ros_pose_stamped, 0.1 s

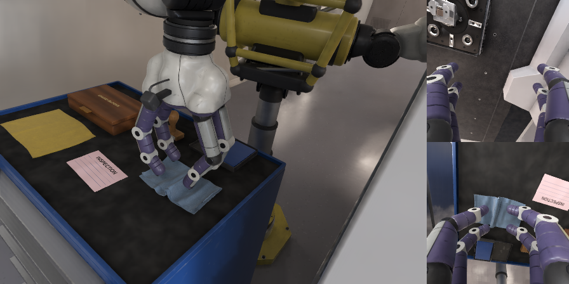R 828 -11 53, 0 0 -100, -4 -100 0, 45, tips 30 -35 235, 29 35 235, -29 36 235, -29 -36 235. L 517 868 134, 0 0 -100, 0 -100 0, 202, tips 29 117 235, 29 -117 234, -29 -117 234, -29 117 234. Camera 1250 206 417, -79 -29 -54, -40 91 10
right_pose: {position: {x: 0.8280, y: -0.0111, z: 0.0530}, orientation: {x: 1.000, y: -0.022, z: 0.002, w: 0.000}}
right_gripper: {position: 0.0451}
right_thumb: {thumb_x: 0.0297, thumb_y: -0.0352, thumb_z: 0.2347}
right_index: {index_x: 0.0295, index_y: 0.0355, index_z: 0.2348}
right_middle: {middle_x: -0.0295, middle_y: 0.0364, middle_z: 0.2345}
right_ring: {ring_x: -0.0295, ring_y: -0.0361, ring_z: 0.2350}
left_pose: {position: {x: 0.5171, y: 0.8676, z: 0.1336}, orientation: {x: 1.000, y: 0.000, z: 0.000, w: 0.000}}
left_gripper: {position: 0.2017}
left_thumb: {thumb_x: 0.0295, thumb_y: 0.1169, thumb_z: 0.2345}
left_index: {index_x: 0.0295, index_y: -0.1169, index_z: 0.2345}
left_middle: {middle_x: -0.0295, middle_y: -0.1169, middle_z: 0.2345}
left_ring: {ring_x: -0.0295, ring_y: 0.1169, ring_z: 0.2345}

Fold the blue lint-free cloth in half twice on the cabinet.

right_pose: {position: {x: 0.8263, y: -0.0217, z: 0.0560}, orientation: {x: 0.998, y: 0.056, z: 0.002, w: 0.000}}
right_gripper: {position: 0.0376}
right_thumb: {thumb_x: 0.0297, thumb_y: -0.0332, thumb_z: 0.2347}
right_index: {index_x: 0.0295, index_y: 0.0325, index_z: 0.2348}
right_middle: {middle_x: -0.0295, middle_y: 0.0344, middle_z: 0.2345}
right_ring: {ring_x: -0.0295, ring_y: -0.0331, ring_z: 0.2350}
left_pose: {position: {x: 0.5173, y: 0.8674, z: 0.1336}, orientation: {x: 1.000, y: 0.000, z: 0.000, w: 0.000}}
